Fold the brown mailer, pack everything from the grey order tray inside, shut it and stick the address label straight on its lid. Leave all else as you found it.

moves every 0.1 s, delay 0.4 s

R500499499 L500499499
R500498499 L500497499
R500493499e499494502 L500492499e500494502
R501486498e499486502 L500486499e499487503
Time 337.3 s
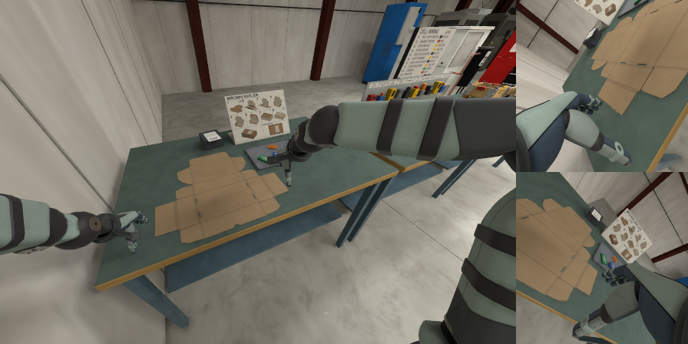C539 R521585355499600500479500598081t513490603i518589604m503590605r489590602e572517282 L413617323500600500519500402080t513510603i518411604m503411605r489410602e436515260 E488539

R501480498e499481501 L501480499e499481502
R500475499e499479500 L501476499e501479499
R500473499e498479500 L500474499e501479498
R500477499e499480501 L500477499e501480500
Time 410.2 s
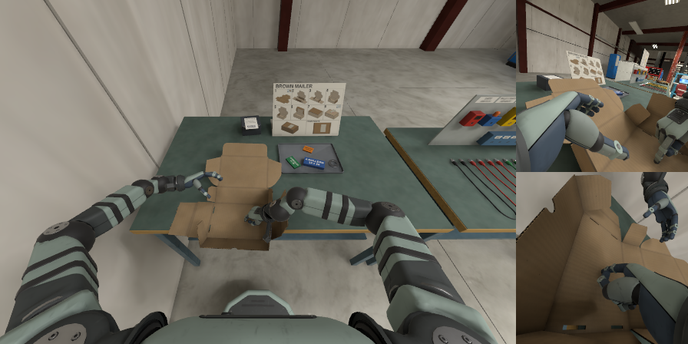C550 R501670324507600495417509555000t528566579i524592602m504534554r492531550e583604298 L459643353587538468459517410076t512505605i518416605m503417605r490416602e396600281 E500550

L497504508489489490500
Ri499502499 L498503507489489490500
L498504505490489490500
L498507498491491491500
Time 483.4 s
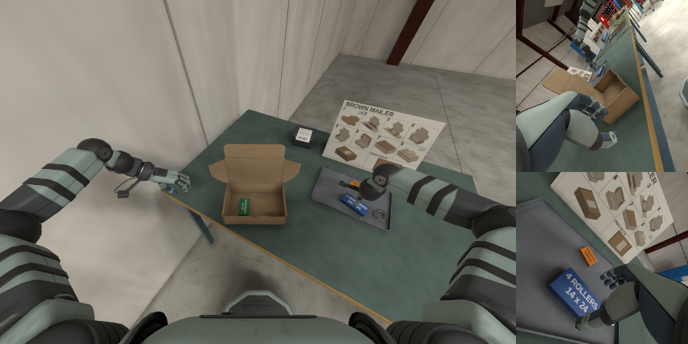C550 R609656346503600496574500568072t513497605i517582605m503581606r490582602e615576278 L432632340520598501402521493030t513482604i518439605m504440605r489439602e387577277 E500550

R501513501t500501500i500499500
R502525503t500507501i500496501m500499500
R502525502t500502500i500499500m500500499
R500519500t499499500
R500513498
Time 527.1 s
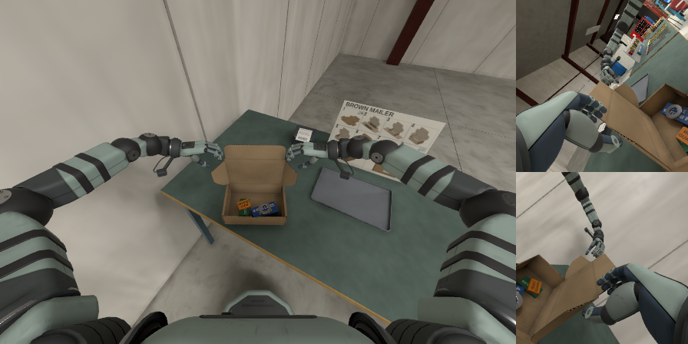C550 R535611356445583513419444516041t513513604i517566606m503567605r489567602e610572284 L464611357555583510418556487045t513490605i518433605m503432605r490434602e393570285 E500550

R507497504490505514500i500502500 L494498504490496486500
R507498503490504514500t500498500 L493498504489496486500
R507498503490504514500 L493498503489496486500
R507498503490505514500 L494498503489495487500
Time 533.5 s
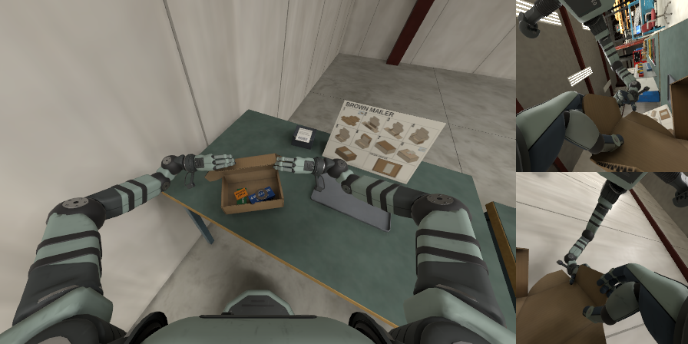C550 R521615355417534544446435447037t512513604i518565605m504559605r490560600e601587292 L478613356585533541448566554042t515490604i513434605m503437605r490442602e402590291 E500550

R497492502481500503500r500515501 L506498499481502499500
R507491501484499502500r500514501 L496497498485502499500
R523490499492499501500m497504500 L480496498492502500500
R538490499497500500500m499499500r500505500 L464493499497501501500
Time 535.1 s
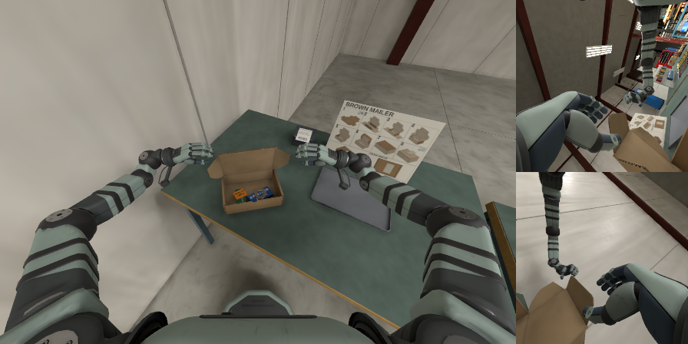C550 R539608356414544525452414484041t512513604i518565605m503566605r489567602e607590285 L460607357587544521452586519039t513487605i518435606m503435605r490434602e398593286 E500550

R492514497495500483500 L504514482492494515500
R492515498495500483500 L504514483492494515500
R492515498495499484500 L504515484492495515500
R491515498495499484500 L506515484493495515500
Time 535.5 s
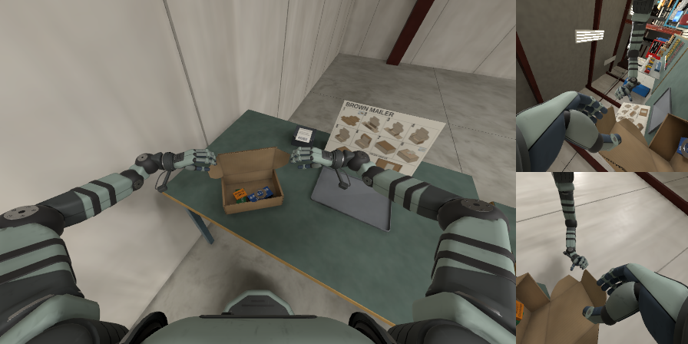C550 R536614356424561522436424488041t512513604i518565605m503566605r489567602e608582286 L461613352576561522437577508039t513487605i518435606m503435605r490434602e391581282 E500550

R490516497496500483500 L508515486493495515500
R487517497496500483500 L510516489492495515500
R483520496496500484500 L515519495492495516500
R480522497495500484500 L520523502493494516500
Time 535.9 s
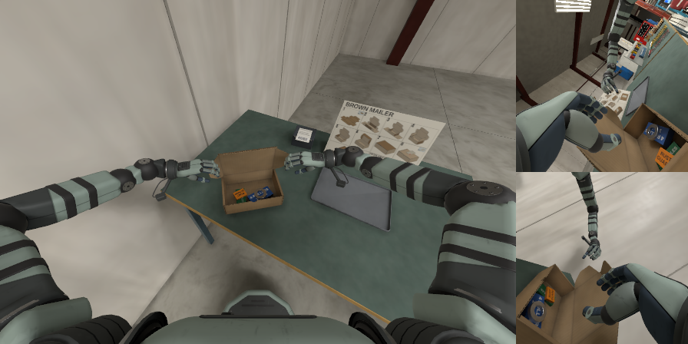C550 R533621355441579516420441493041t512513604i518565605m503566605r489567602e606572289 L463621345558579520420560493040t513487605i518435606m503435605r490434602e387570277 E500550

R479524497495500484500 L524524505493494515500
R478524497496500484500 L524524505492495515500
R477524496496500483500 L523524505493495516500
R478524496496500484500 L522524504494495515500
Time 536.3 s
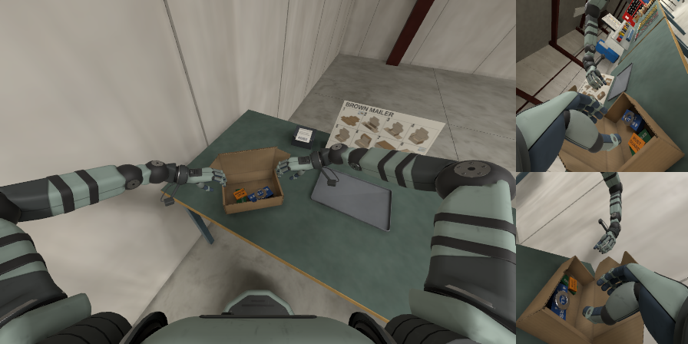C550 R527630354462592510407462496041t512513604i518565605m503566605r489567602e598563295 L467630342536592514410538481040t513487605i518435606m503435605r490434602e390563279 E500550

R482525496496499487500 L519525503494495512500
R487528496497500491500 L514527501496496509500e526511519
R493530496499500495500 L508529499498498505500
R499528495 L503529497
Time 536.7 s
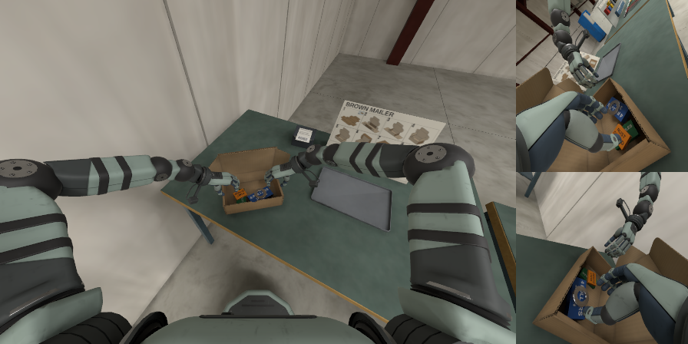C550 R518641353486599503401486498041t512513604i518565605m503566605r489567602e584559302 L476641344513599505406514470040t513487605i518435606m503435605r490434602e402559291 E500550

R501518490 L502518490
R502505484500501500500e510504498 L502505484501501500500
R502499479500503500500e513496496 L501499483501503500500
R502498477500504500500e511493496 L501498483500505500500
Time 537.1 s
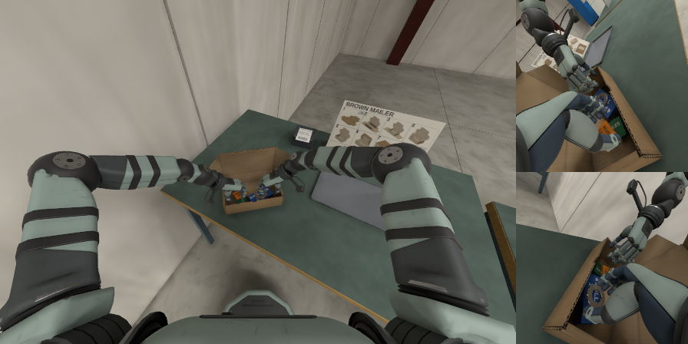C550 R513654351498600500400498498041t512513604i518565605m503566605r489567602e572563306 L481654344501600500406501465040t513487605i518435606m503435605r490434602e413562299 E500550

R501499475500506500500e513494495 L500499481500506500500
R500499472500507500500 L499499480500506500500
R500499470500507500500t502500500 L500499479500507500500
R500499470500507500500 L500499479500507500500
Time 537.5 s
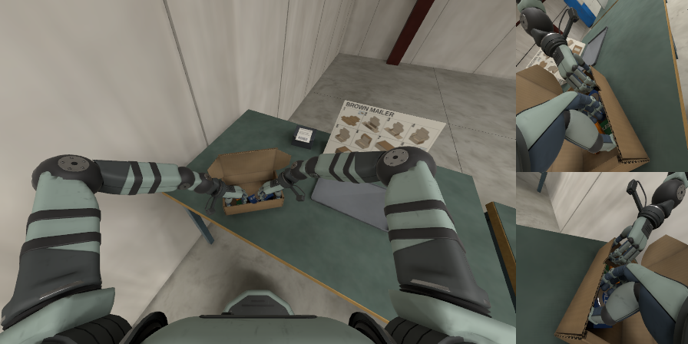C550 R514658345498600500400498501040t511513604i518565605m503566605r489567602e575565306 L482657339501600501405502468039t512487605i518435606m503435605r490434602e413565300 E500550

R500499474500506500500 L500499481500506500500
R500497480500505500500 L500497485500505500500
R500488492 L500488496
R502477504t502500501 L498477506
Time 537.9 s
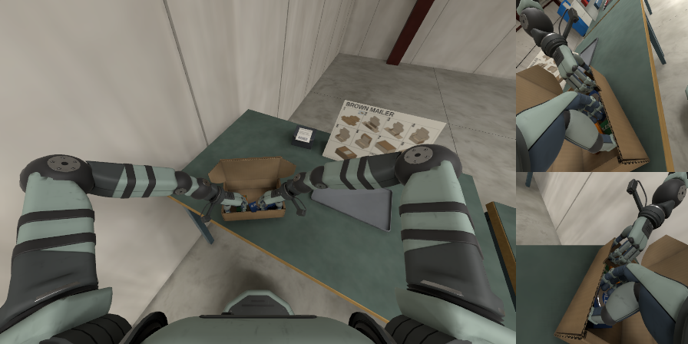C550 R514657333498600500401498511040t512513604i518565605m503566605r489567602e581561303 L481657330502600500403502478040t512487605i518435606m503435605r490434602e411563298 E500550

R513472509t501500500 L488472509
R526474507t499500500 L475473507e482488484
R538479506 L462479506
R547484507e528494480 L453484506500500499500
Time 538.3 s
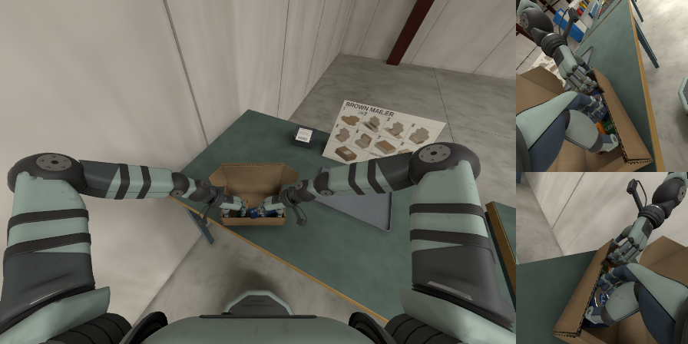C550 R514654327498600500401498517040t513513604i518565605m503566605r489567602e584559301 L481653327501600500401501483040t513487605i518435606m503435605r490434602e409561297 E500550

R551486509 L449486508
R552487511 L449487510
R550488515500500500500 L450488514
R547488519 L453488519
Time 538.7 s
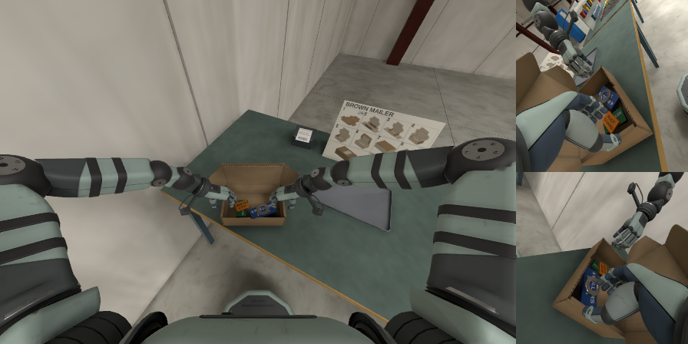C550 R527644331498600500401498517040t513513604i518565605m503566605r489567602e592551295 L468643331502600501401502483040t513487605i518435606m503435605r490434602e402555290 E500550

R539487529 L461487529
R528488535 L472487535
R514493524 L486492524
R504497508 L496497508
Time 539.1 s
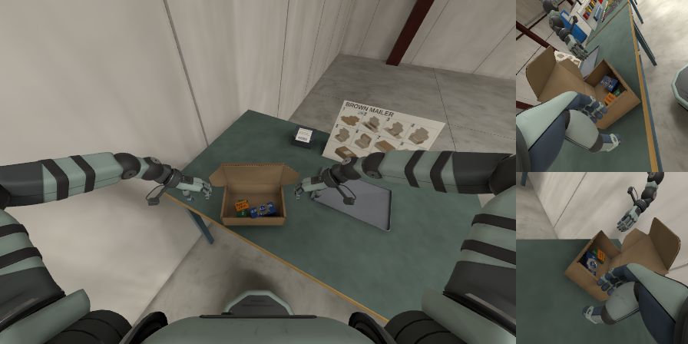C550 R549638338498600500401498517040t513513604i518565605m503566605r489567602e603549287 L446638337502600501401502483040t513487605i518435606m503435605r490434602e394553281 E500550

hold
R500498496
hold
hold
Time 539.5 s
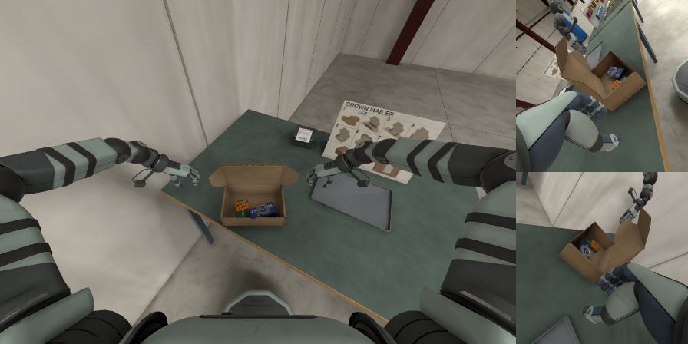C550 R559635348498600500401498516040t513513604i518565605m503566605r489567602e601550287 L436634348502600500401502483040t513487605i518435606m503435605r490434602e397553284 E500550

R500501501 L500501501
R500501501 L500501501
hold
hold
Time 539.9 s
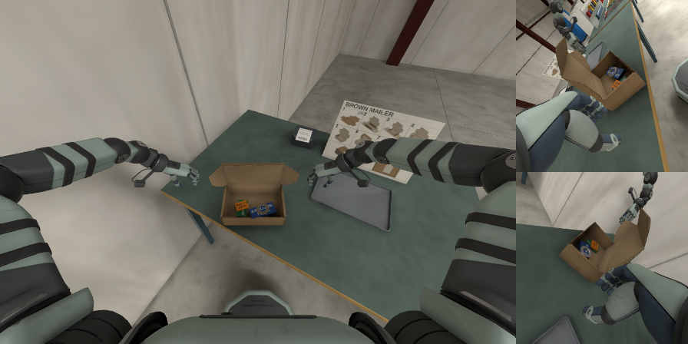C550 R559634349498600500401498517040t513513604i518565605m503566605r489567602e601549288 L436633348502600500401502483040t513487605i518435606m503435605r490434602e397553285 E500550

hold
hold
R499498504496506504500t500497500i500504500m500503500r500503500 L501498503495495496500t500503500i500497500m500497500r500497500
R497496509491511508500 L503496506491490492500i500496500m500496500r500496500
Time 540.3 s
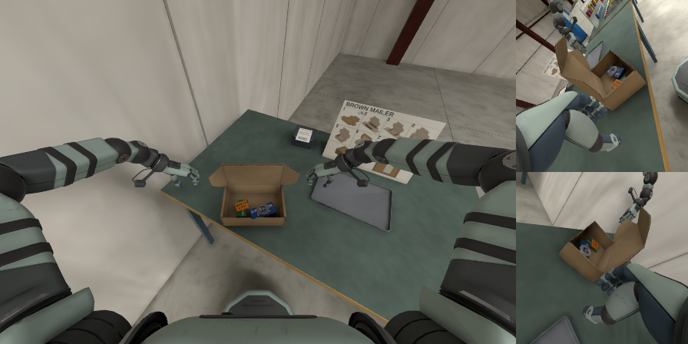C550 R559635349498600500401498517040t513513604i518565605m503566605r489567602e601550288 L436634348502600500401502483040t513487605i518435606m503435605r490434602e397553285 E500550

R497496510490512510500t500497500 L504496508490488491500t500503500
R497496509490513510500 L504496508490487491500
R497495508490513509500 L503496506490487491500
R497495508490513509500 L503495506490487491500
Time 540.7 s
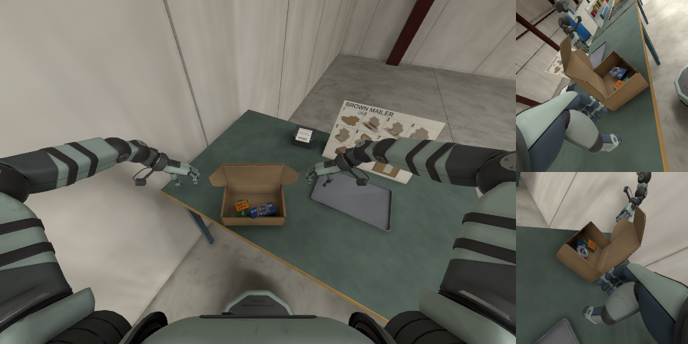C550 R559634350494600496403495523043t512512604i518567605m503567605r489568602e601551289 L436633350506600495403505478042t513488605i518433606m503433605r490433602e397554286 E500550

R497495508490513509500 L503496506490487491500
R497496508490513510500 L503497507490487490500
R497496509490513510500 L503496507490487490500
R497496509490512509500 L504496506490488491500
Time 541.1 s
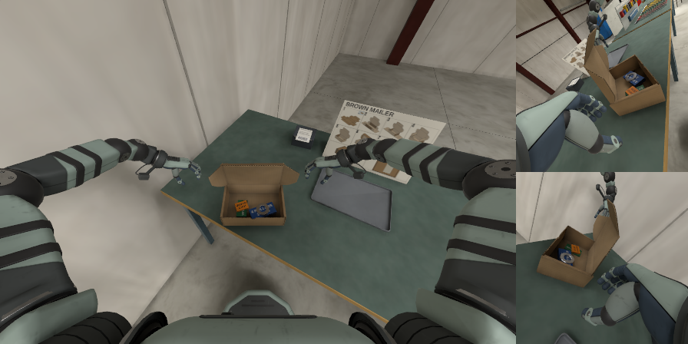C550 R557632354478596483410487542047t512510604i518569605m503569605r489570602e602558289 L438632353522596483410513458046t512490605i518431606m503431605r490431602e397560287 E500550

R497496508491512509500 L504496506491488491500
R497496507491513509500 L503496506491487491500
R497496507490513510500 L503496506490487491500
R496496508490513510500 L504497506490487491500
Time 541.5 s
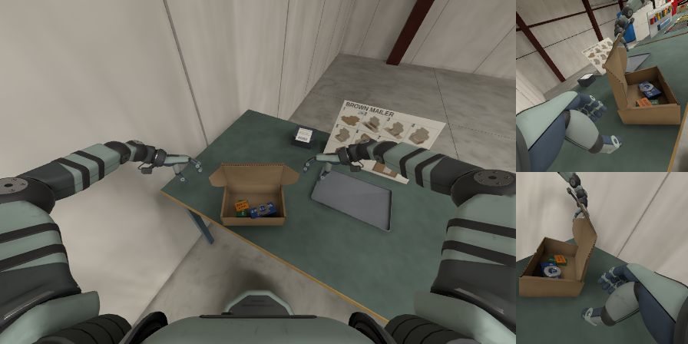C550 R555630358460588474423483561047t512510604i518569605m503569605r489570602e604564290 L440630356540588474422517439047t512490605i518431606m503431605r490430602e396566287 E500550

R496497508490513509500 L504497506490487491500
R496496508490513509500 L504497506490488490500
R497496507490513509500 L504497505491488490500
R497497507491512509500 L505497505491487491500
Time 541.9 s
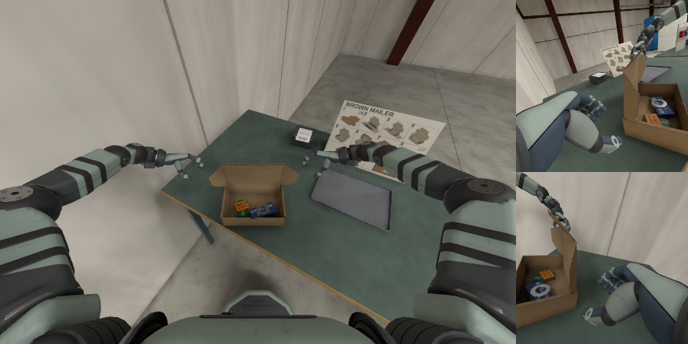C550 R553628362443577471438483577047t512510604i518569605m503569605r489570602e605570290 L443628359557577470438516423047t512490605i518431606m503431605r490430602e395571287 E500550

R493498506491511509500 L508497505491488492500
R487499505492510508500 L513500504492490493500
R472505501496506504500 L529506500495494495500
R460510495499502501500e492512506 L542510496499498498500e506513505
